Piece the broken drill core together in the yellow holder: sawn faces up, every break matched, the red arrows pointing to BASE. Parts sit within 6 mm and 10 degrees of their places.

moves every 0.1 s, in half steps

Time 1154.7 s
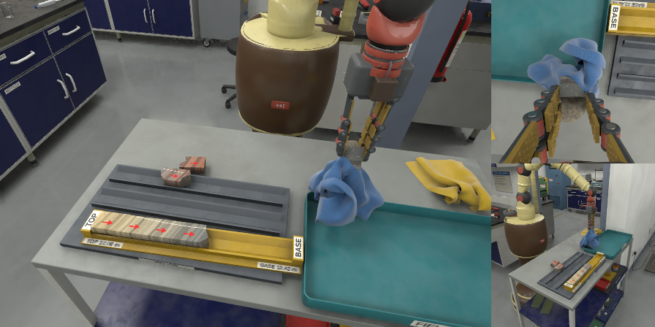C542 R557591369500600499400500504032e547465455

R533432551
R540456569
R543476580
R544492582
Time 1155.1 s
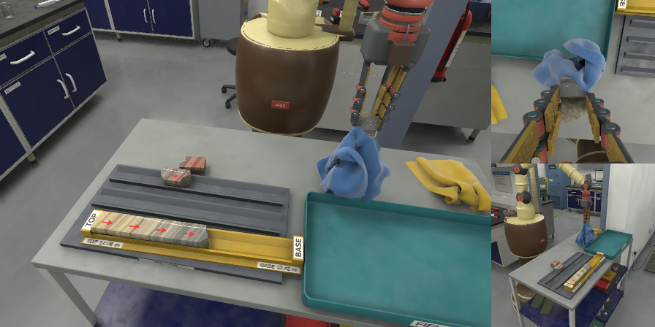C542 R566584383500600499400500504032e549457468

R545496581
R547498582
R545502581
R537518572
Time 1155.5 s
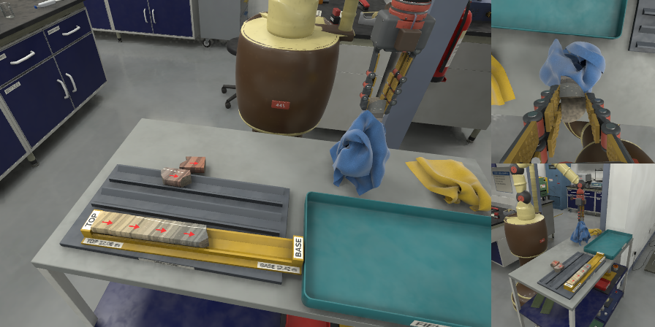C542 R576585399500600499400500504032e551453479

R528538557
R515558535
R504568514
R495574503
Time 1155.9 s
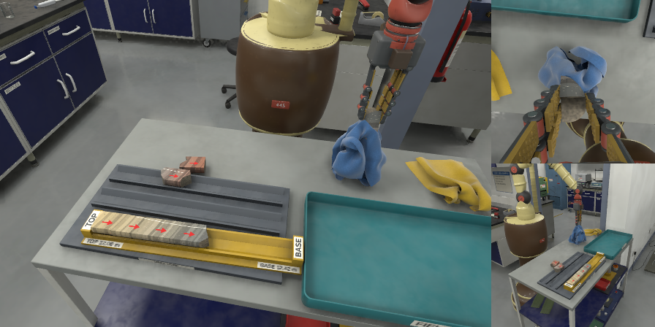C542 R579598405500600501400500504032e554456478

R494570501
R496564502
R497558500
R496554499
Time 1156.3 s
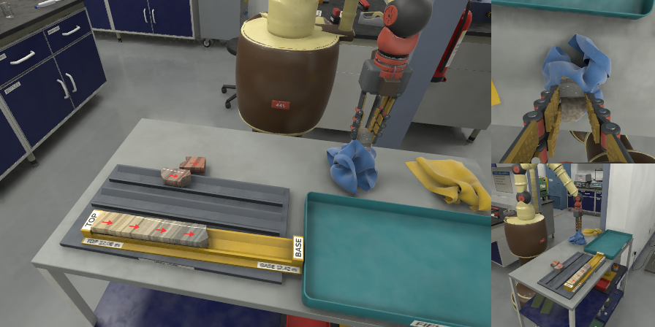C542 R578613405500600501400500504032e556462470

R496552499
R496550499
R494550501
R494544498
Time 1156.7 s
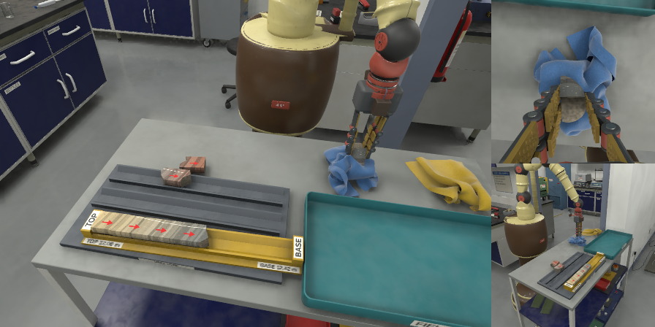C542 R577624404500600501400500504032e558469463

R494536501
R496520502
hold
hold
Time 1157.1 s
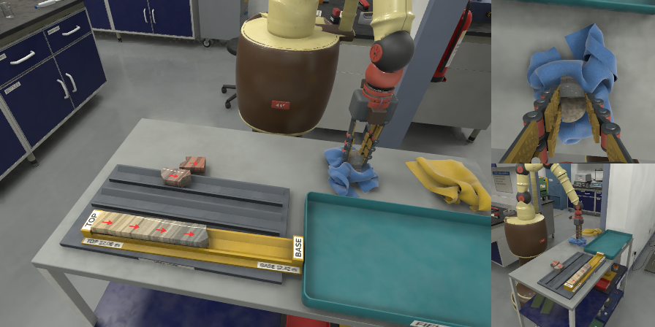C542 R577629404500600500400500504032e559472460

hold
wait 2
R499498502
R499502502
R499506502
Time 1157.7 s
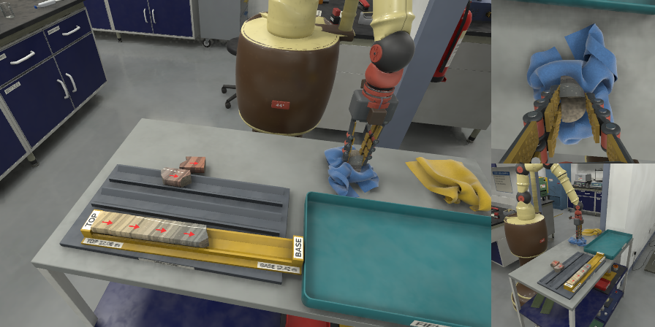C542 R577629404500600500400500504032e559473459

R497506500
R497506500
R497504503
R499506504
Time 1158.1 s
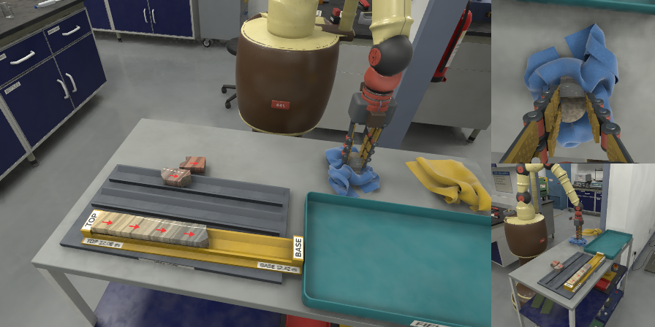C542 R577631403500600500400500504032e559474458

R499496502
R499494502
hold
hold
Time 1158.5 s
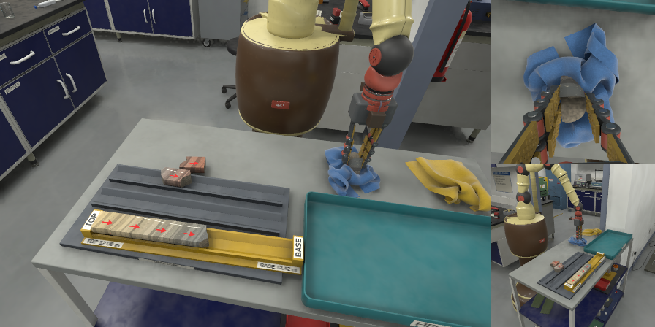C542 R577631403500600500400500504032e559474458

hold
hold
R497496503498500499505
hold
R499496502500500500500
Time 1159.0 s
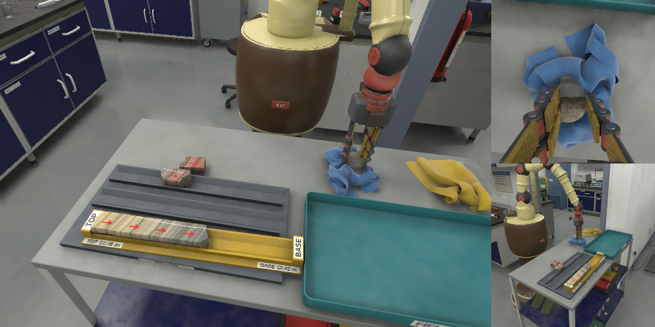C542 R577630403500600500400500504032e559473459

hold
hold
hold
R499496504
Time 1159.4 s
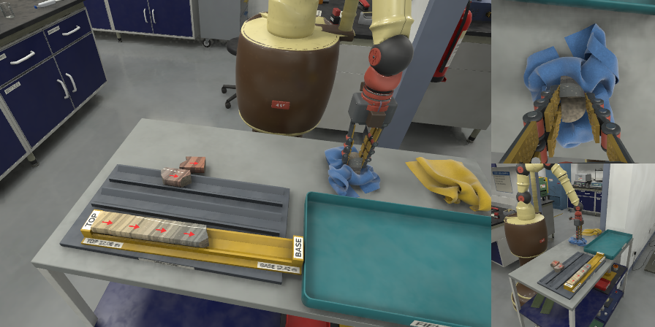C542 R577630403500600500400500504032e559474459

hold
hold
R499498502
R497500500
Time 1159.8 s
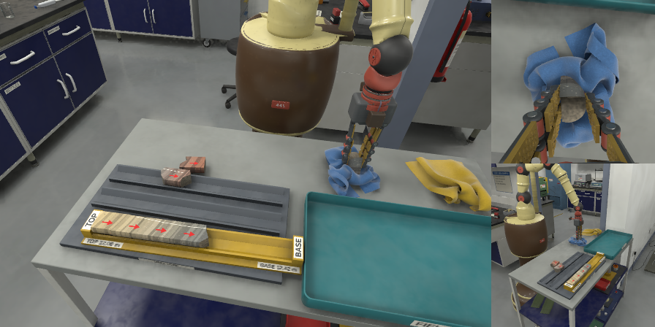C542 R577631403500600500400500504032e559474459

R498502499
R498506499
R497508500
R497508500
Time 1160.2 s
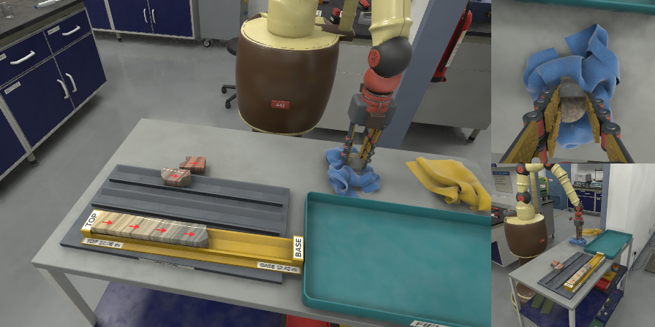C542 R577631403501600500400501504032e559474458

hold
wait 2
R496510502
R496514502
R493518502
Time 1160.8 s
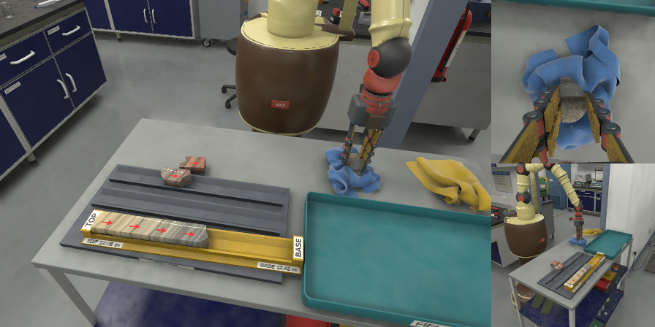C542 R577631402501600500400501504032e559475457

R493518502
R495512503
hold
hold
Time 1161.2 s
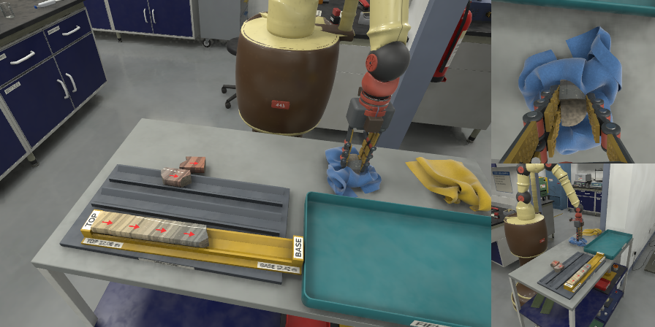C542 R576633402501600500400501504032e559476456

R498510506
R499514504
R499518504
R499522504
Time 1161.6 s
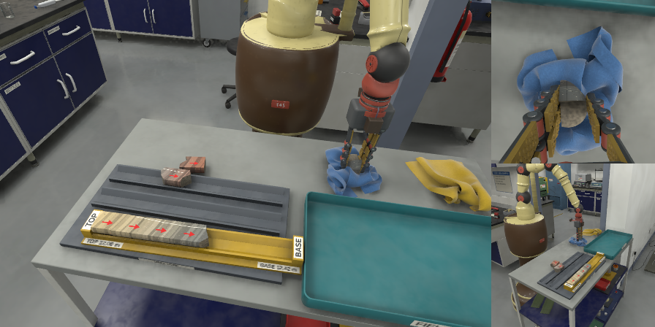C542 R577634402500600500400501504032e559476456

hold
hold
hold
R496512507
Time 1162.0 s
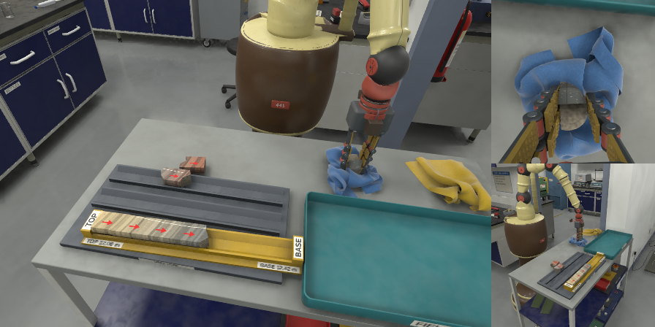C542 R577635402500600500400500504032e560477455

R498516506
R498518506
R498518506
hold
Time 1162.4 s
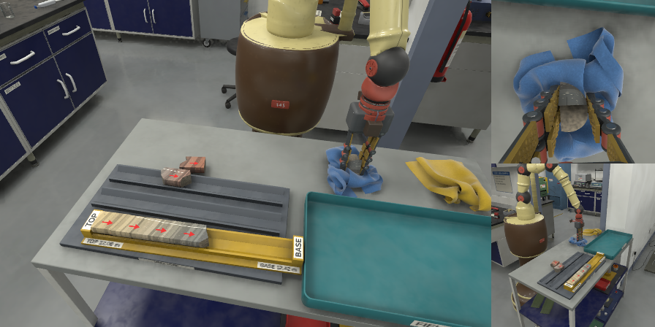C542 R577636402500600500400500504032e560478454

R499518507
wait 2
R498520506
R498524506
R498526506
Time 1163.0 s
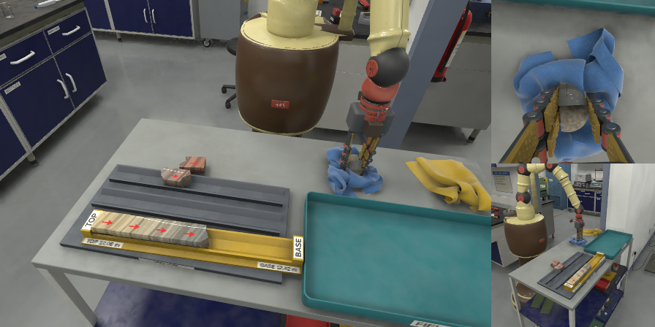C542 R577636401500600500400500504032e560478454

R499528507
hold
hold
R498528509
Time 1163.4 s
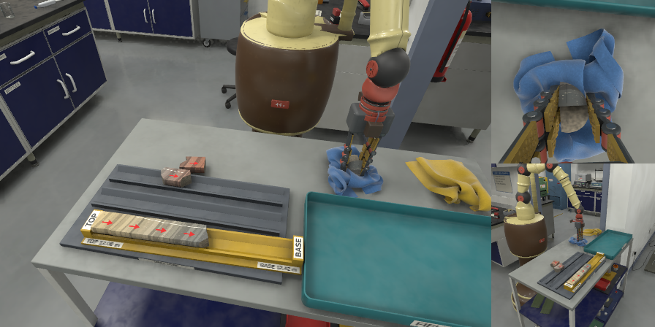C542 R577636401500600500400500504032e560478454

hold
hold
R497522510
R498512512
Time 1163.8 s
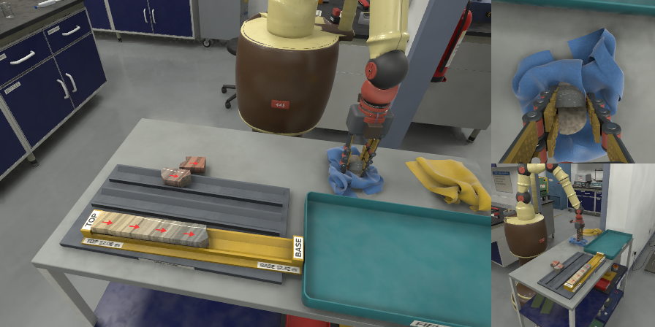C542 R577637401501600499400501504033e560479454

R497508513
R496504515
R494502513
hold
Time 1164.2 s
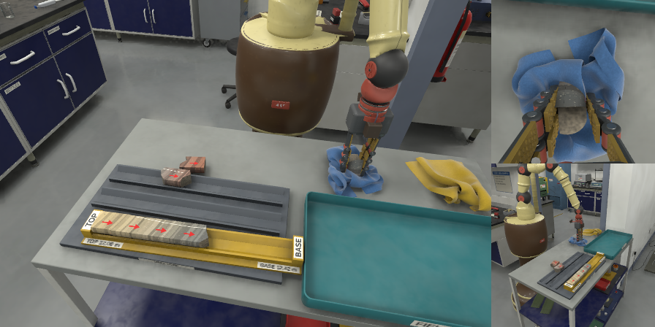C542 R577637402500600500400500504033e560478455

R496502507
hold
R499496502500500500500
hold
hold
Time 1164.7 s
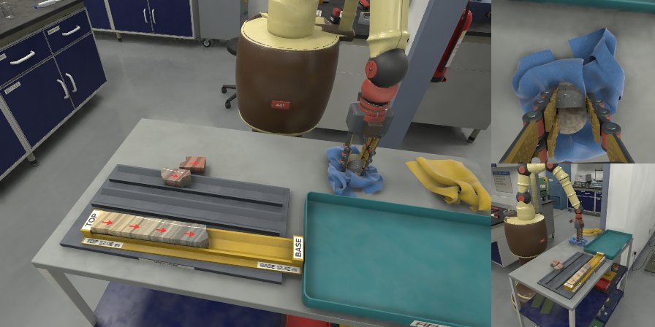C542 R577637402500600500400500504032e560478455

R497498503
hold
R499496502
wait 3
R497498503500500500515
R498502506
R496504507
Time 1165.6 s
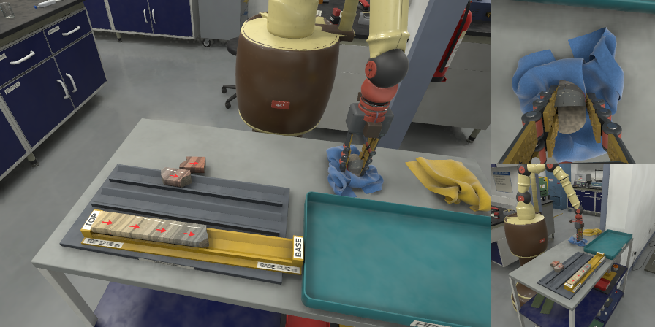C542 R577637402500600500400500504036e560478455

R496504507
R496502505500500500493
R499500504500500500490
R499498504500500500490
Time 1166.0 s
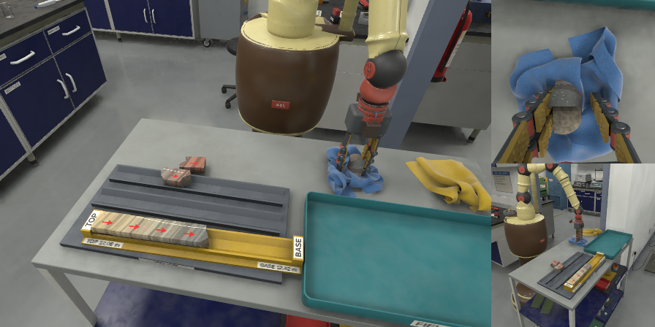C542 R577637402501600500400501504047e560478454

R497498503500500500490
R497500503500500500490
R499500502500500500490
R497500503500500500492
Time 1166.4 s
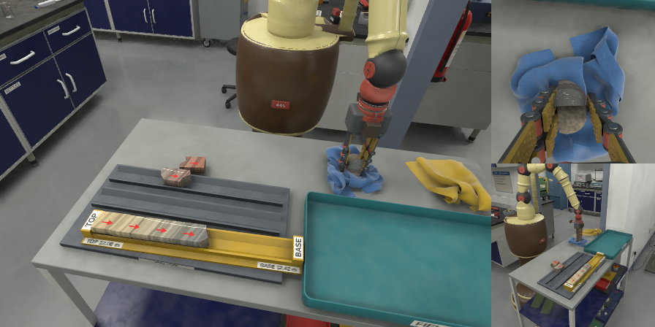C542 R577637402501600500400501504035e560478455

R497500503
hold
R499500504502500501490
R499500504502500501490
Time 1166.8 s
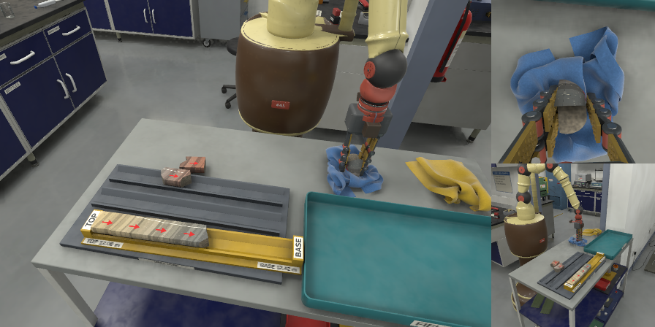C542 R577637402500600500400500504033e560478455

R497500503500500500490
R497500503500500500515
hold
R499502502
R498504499
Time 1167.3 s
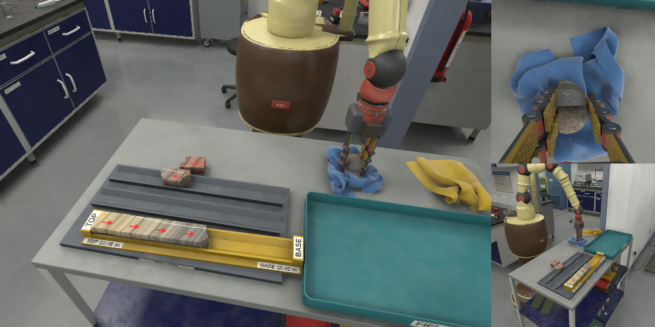C542 R577637402501600500400501504033e560478454

R498508499
R500510497
R500510497500500500497
R498506499499500502490
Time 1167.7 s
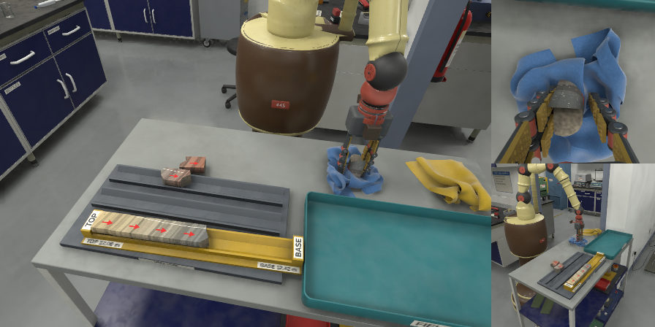C542 R577638402501600500400501504047e560479453

R496502502499500502490
R497500503500500500490
R497500503500500500490
R497502503500500500490
